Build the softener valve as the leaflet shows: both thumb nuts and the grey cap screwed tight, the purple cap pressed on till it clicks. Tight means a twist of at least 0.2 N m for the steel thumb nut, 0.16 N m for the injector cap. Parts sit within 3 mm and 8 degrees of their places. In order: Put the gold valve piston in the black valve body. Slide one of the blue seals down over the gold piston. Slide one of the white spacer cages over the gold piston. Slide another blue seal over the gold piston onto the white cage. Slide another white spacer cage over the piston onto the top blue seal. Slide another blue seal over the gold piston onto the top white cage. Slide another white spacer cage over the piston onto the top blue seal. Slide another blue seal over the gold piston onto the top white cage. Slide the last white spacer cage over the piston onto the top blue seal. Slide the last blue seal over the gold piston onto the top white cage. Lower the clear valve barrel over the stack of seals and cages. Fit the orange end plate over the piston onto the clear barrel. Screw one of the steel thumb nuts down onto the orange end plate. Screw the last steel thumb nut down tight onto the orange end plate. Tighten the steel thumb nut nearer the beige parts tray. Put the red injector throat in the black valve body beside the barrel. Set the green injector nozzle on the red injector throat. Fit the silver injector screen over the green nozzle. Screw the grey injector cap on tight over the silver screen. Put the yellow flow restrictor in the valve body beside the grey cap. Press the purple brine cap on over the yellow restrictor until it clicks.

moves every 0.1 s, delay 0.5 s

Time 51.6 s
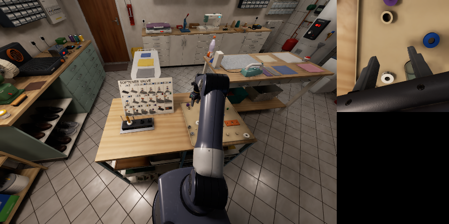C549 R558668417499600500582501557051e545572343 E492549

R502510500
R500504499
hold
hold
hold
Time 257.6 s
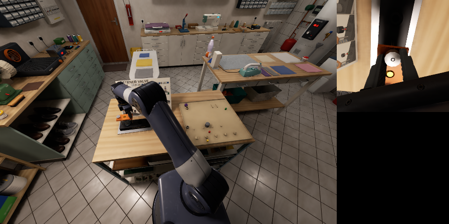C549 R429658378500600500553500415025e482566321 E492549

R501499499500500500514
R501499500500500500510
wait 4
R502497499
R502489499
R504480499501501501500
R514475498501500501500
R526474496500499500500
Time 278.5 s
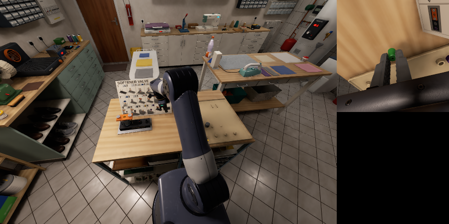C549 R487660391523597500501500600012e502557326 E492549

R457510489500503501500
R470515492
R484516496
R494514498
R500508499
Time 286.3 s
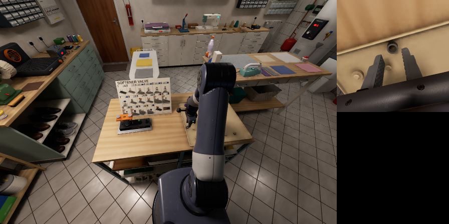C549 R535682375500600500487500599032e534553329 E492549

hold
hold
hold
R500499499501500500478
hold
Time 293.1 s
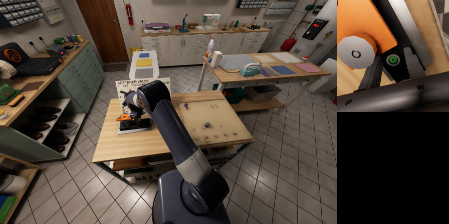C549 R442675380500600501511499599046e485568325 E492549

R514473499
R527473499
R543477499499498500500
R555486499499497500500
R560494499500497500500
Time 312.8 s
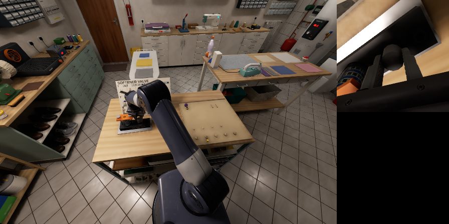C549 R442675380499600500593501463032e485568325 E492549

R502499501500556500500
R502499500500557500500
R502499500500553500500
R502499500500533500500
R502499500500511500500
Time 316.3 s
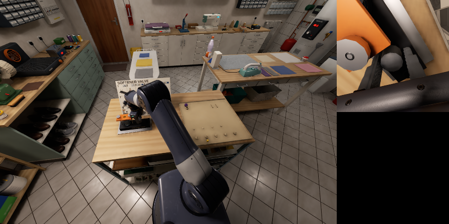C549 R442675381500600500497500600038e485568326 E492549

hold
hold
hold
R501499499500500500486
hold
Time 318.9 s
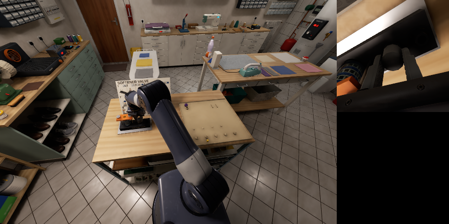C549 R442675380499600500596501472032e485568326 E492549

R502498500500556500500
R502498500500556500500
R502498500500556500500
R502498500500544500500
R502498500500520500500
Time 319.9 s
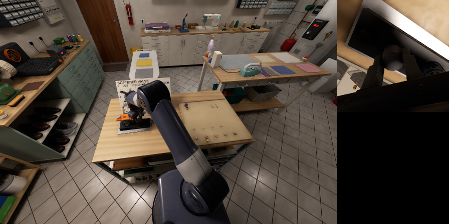C549 R442675381500600501442500418032e485568325 E492549

hold
R501499499500495500500
R501499499500476500500
R501499499500455500500
R501499499500445500500
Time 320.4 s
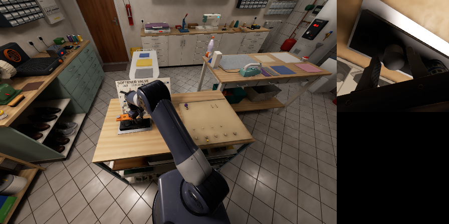C549 R442675381500600501442500419038e485568325 E492549

R501499499500444500500
R501499499499444500500
R501499499499443500500
R501499500500444500500
R502499499500445500500
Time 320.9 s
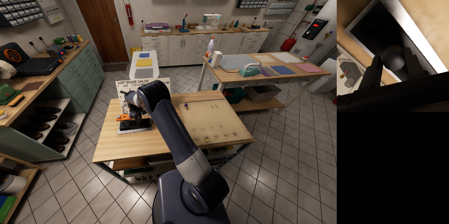C549 R442675381500600501496501400038e485568325 E492549

R502499499500444500500
R501499499500444500500
R501499499499444500500
R501499499499443500500
R501499500500444500500
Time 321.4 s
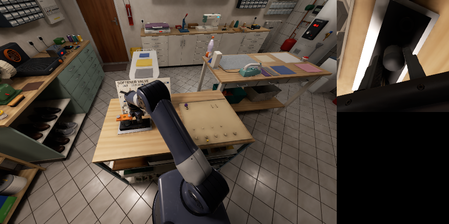C549 R442675381500600501586500449038e485568325 E492549

R501499500500444500500
R501499499500444500500
R502499499500444500500
R502499499500444500500
R501499499500443500500
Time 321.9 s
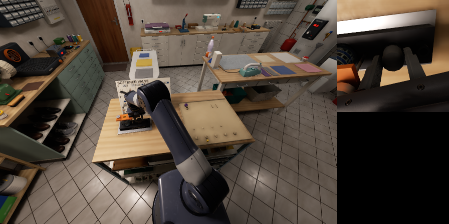C549 R442675381500600501586500551038e485568326 E492549

R501499499500443500500
R501499499500444500500
R501499500500443500500
R501499500500447500500
R501499499500468500500
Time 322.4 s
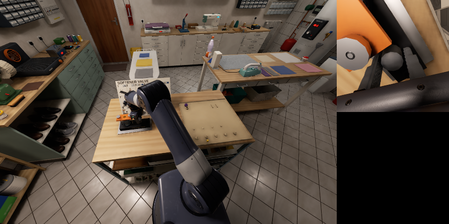C549 R442675381500600501495499600038e485568325 E492549

R501499499500489500500
hold
hold
R502499499500500500486
hold
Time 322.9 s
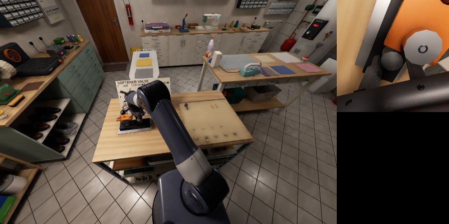C549 R442675381500600501418499557038e485568326 E492549

hold
hold
R501499500500513500500
R501499500500536500500
R501499500501552500500
R501499500501555500500
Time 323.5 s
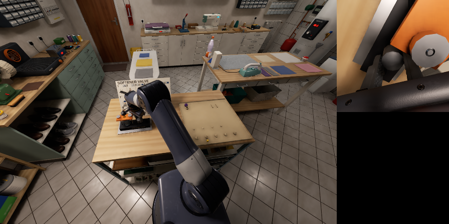C549 R442675381500600501417499555032e485568326 E492549

R500499500501556501500
R500499500501557501500
R500499500501557500500
R500499501501557500500
R501499501501556500500
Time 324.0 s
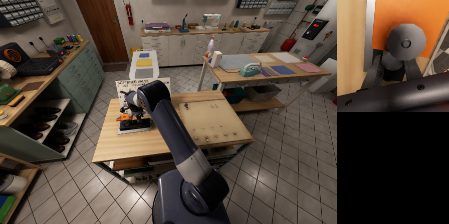C549 R442675381500600500460500591032e485568326 E492549

R501498501501557500500
R501498501501556500500
R501498501501557500500
R501498501501557499500
R501498501501557499500
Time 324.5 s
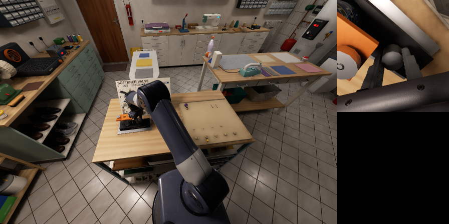C549 R442675380500600500561500579032e485568326 E492549

R501498501501557499500
R502498501501556499500
R502498501501553499500
R502498501500547499500
R502498501500542500500
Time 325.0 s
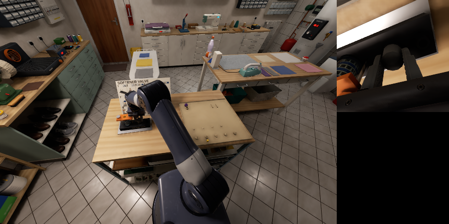C549 R442675380499600500599501484032e485568326 E492549

R502498501500535500500
R502498501500530500500
R502498501500525500500
R501498500501518500500
hold
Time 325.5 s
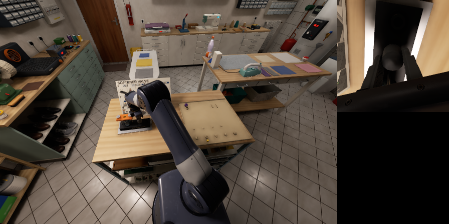C549 R442675380499600501542501409032e485568326 E492549

R500498500500503500500
hold
hold
R501499499500500500500
hold
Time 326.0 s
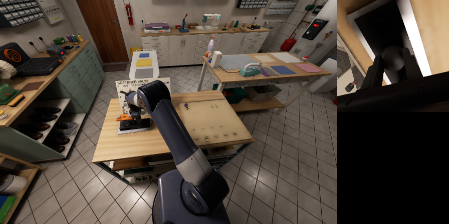C549 R442675380500600501501501400033e485568326 E492549

hold
hold
R501499499500500500514
R501499499500500500506
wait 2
R501495500500501500500
R501486500500502500500
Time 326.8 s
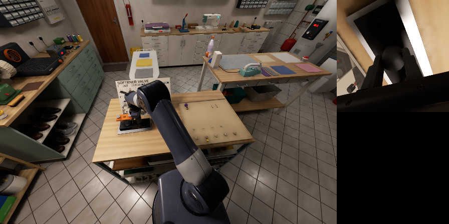C549 R442675380500600501501501400039e485568325 E492549

R504476499
R511469497
R522469493500497501500
R538477489500492501500
R551486485500488500500
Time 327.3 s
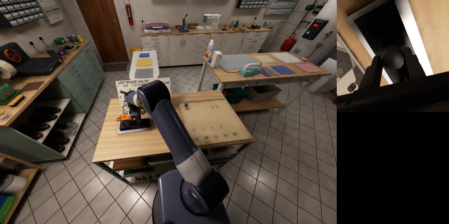C549 R442673381500600500499500400038e486567325 E492549

R558494483500484500500
R561500482500481500500
R562504482499478499500
R562505482499477499500
R562505482500475500500
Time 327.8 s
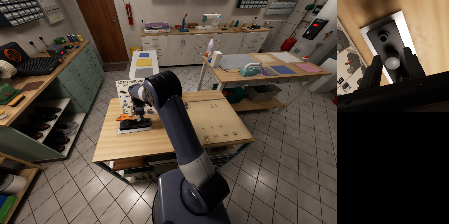C549 R458660376499600501509501400038e497553318 E492549

R560505483500475500500
R561505482499474499500
R560505483499473499500
R560505483500473500500
R561506483500474500500
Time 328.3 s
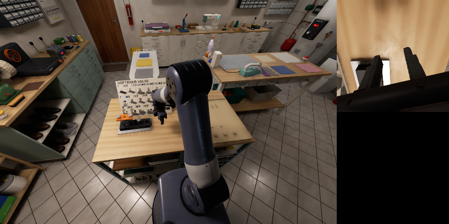C549 R491662367499600501549501413038e513543312 E492549

R561506483500475499500
R559506483500476499500
R561507482500477500500
R558508484500480500500
R555511486500483499500
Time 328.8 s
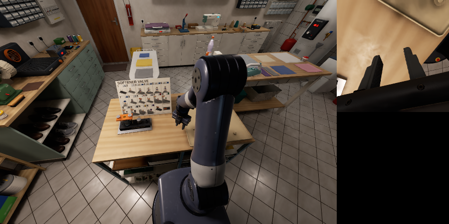C549 R524665357499600500585501447038e528538307 E492549

R548515487500486499500
R537519490500490499500
R524519493500493499500
R512517497
R504513500
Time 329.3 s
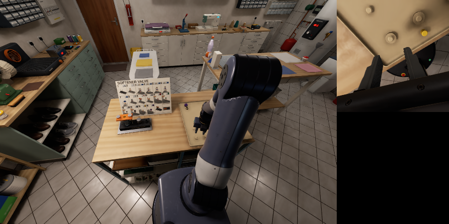C549 R556670348499600500599501485038e544539306 E492549

hold
hold
hold
R500500499
R500502499500500500485
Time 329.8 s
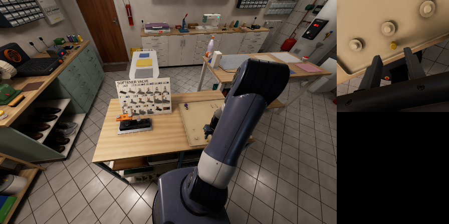C549 R568679345500600500600501496038e553544312 E492549

R501508500
R501513501
R500514501
R500513500
R500510500500500500500
R500507499
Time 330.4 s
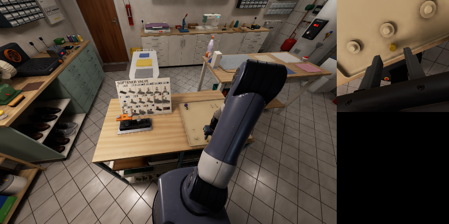C549 R568681345500600500600500496029e553545314 E492549

hold
hold
hold
hold
hold
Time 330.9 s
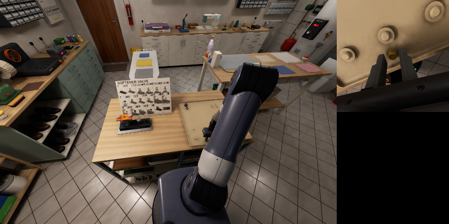C549 R568688345500600500600500496023e556550319 E492549

R499500500
hold
R499500500
hold
hold
R500500499500500500476
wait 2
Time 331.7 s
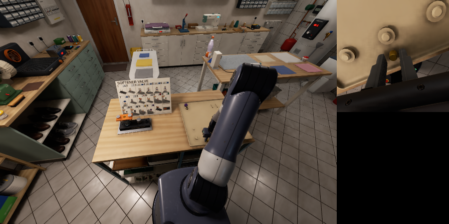C549 R568688346500600500600500496023e556550319 E492549

hold
R500499500
R500491500
R500481500
R494472501
R486466504500498500500
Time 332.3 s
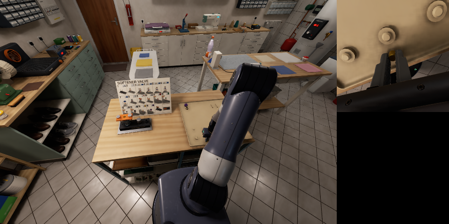C549 R568688345500600500600500496011e556550319 E492549

R471467509500493500500
R456472514500488500500
R445481517500483500500
R441487519500479501500
R441491520500477501500
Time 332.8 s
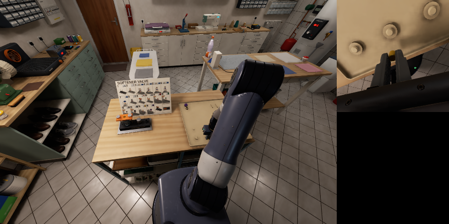C549 R565677347500600500600500497011e550543311 E492549

R442494519500475501500
R440495520500473501500
R441495520500472501500
R440494520500471501500
R439494520500471501500
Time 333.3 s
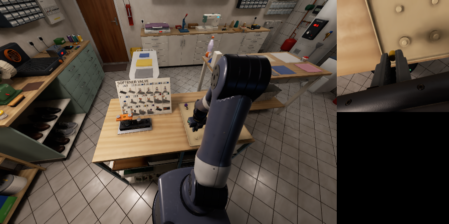C549 R536666356501600500596499530011e533538307 E492549

R439494520500471501500
R441495520500472501500
R441496520501474501500
R441496520501476501500
R443498518500479501500
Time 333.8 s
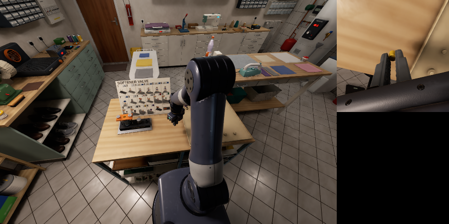C549 R503663367500600500567500574011e518542312 E492549

R448502517500483501500
R457509514500487501500
R468515510500491500500
R482516506
R494514502501499501500
